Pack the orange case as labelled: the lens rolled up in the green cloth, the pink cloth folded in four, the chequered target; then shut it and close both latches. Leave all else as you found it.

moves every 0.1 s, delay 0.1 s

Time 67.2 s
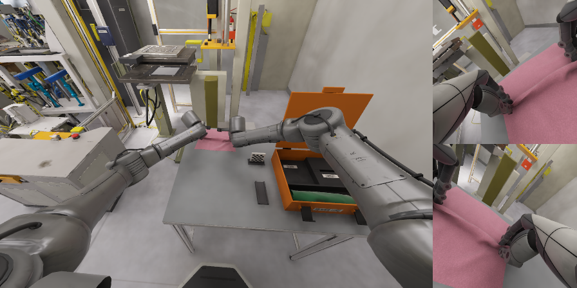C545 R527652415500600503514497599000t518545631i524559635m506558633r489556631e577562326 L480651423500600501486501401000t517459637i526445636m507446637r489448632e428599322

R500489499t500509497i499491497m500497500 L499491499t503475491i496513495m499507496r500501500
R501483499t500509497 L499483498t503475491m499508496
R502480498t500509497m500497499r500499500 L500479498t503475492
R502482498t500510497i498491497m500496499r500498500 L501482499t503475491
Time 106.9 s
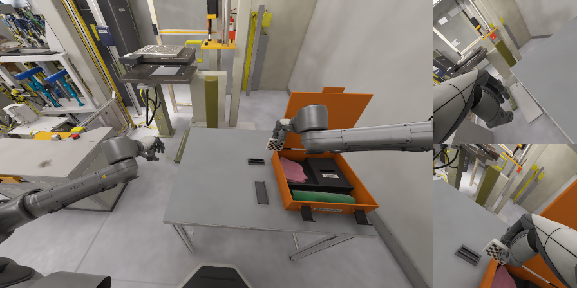C545 R575611368498600505508495600005t517539634i525560635m507560635r489559631e640534285 L435626363502599517486517403027t515471634i525428635m506428635r489428632e362591272

R550500484504499502500t501519493e520495457
R550501484504499502500t501519493
R550502484503500502500t501519493
R550501485503500502500t501519493
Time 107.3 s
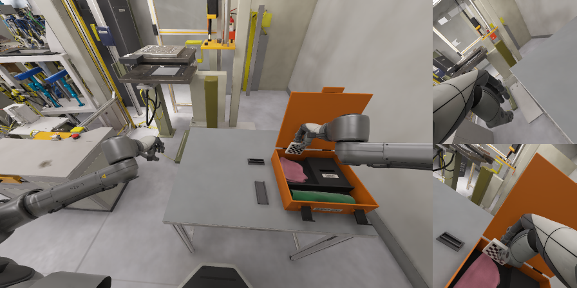C545 R597612362495599510507490599005t517539634i525560635m507560635r489559631e650532265 L435626363502599517486517403027t515471634i525428635m506428635r489428632e362591272

R552500484504500502500t501519493
R553500483504500502500t501519493
R553499483503500502500t501518494
R551500485503501502500t500518494
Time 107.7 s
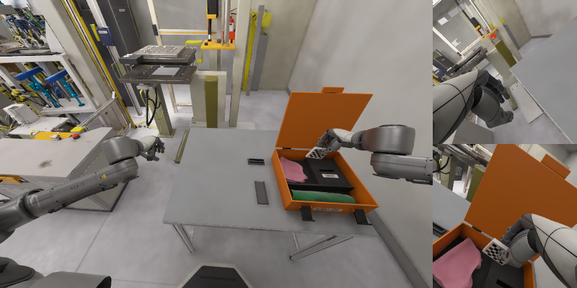C545 R619613355492598516507485599005t517539634i525560635m507560635r489559631e654530247 L435626363502599517486517403027t515471634i525428635m506428635r489428632e361591273

R543505487504501502500t500519494
R534513488503500502500t500519493
R521522493t500519493
R510527497t500519493
